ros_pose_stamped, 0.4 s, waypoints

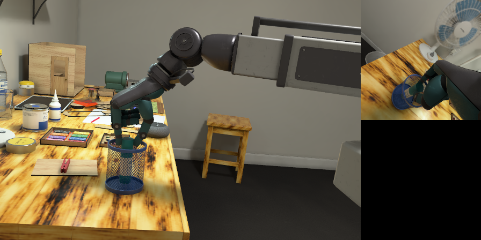R 221 621 856, 0 0 -100, -11 99 0, 4, tips 15 29 121, 16 64 122, 7 32 77, -8 29 70, -16 30 60. Camera -513 596 1082, 97 -11 -23, -9 -99 11
pose: {position: {x: 0.2206, y: 0.6209, z: 0.8562}, orientation: {x: -0.053, y: 0.999, z: 0.002, w: 0.001}}
gripper: {position: 0.0040}
thumb: {thumb_x: 0.0153, thumb_y: 0.0292, thumb_z: 0.1213}
index: {index_x: 0.0159, index_y: 0.0640, index_z: 0.1225}
middle: {middle_x: 0.0070, middle_y: 0.0324, middle_z: 0.0771}
ring: {ring_x: -0.0082, ring_y: 0.0289, ring_z: 0.0695}
little: {little_x: -0.0164, little_y: 0.0303, little_z: 0.0601}

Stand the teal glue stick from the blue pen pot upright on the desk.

pose: {position: {x: 0.2205, y: 0.6216, z: 0.9305}, orientation: {x: -0.053, y: 0.999, z: 0.002, w: 0.001}}
gripper: {position: 0.0000}
thumb: {thumb_x: 0.0162, thumb_y: 0.0414, thumb_z: 0.1177}
index: {index_x: 0.0174, index_y: 0.0515, index_z: 0.1196}
middle: {middle_x: 0.0071, middle_y: 0.0311, middle_z: 0.0719}
ring: {ring_x: -0.0082, ring_y: 0.0286, ring_z: 0.0645}
little: {little_x: -0.0164, little_y: 0.0314, little_z: 0.0570}
